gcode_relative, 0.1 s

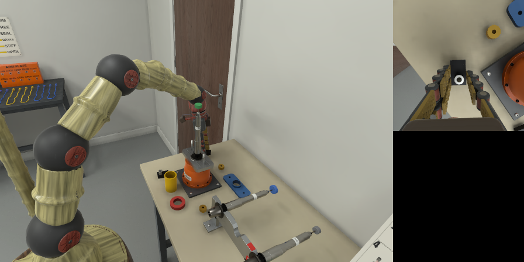R 659 228 875, 12 -10 -99, -64 -77 0, 29. Camera 130 -501 1506, 47 72 -51, 84 -54 2

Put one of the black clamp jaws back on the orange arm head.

G91 G1 X-8.4 Y-5.2 Z22.4 A0.0 B-0.1 C-5.0 S16.8
